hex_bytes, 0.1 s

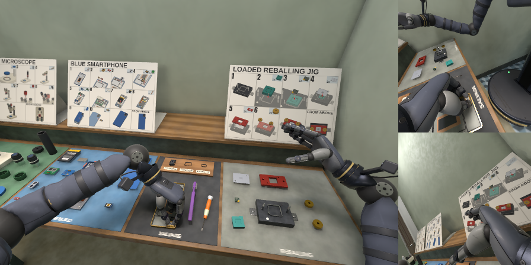R 270 317 419, -96 6 27, 22 -42 88, 96, tips 15 -12 123, 21 106 124, 4 106 125, -13 107 122, -28 104 102. L -86 521 295, -3 95 -32, -99 0 11, 0, tips 15 -38 124, 16 -58 125, 7 -44 69, -10 -40 60, -21 -39 55. Base. Camera 1324, 0 56 83, 100 0 0

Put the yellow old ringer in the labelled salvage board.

80080080080080080000080080080080080080080080080080080080080080080080A7FD7D8800800800FFF8008008008008008008007FF7EE8017FB7EF800800800800800800
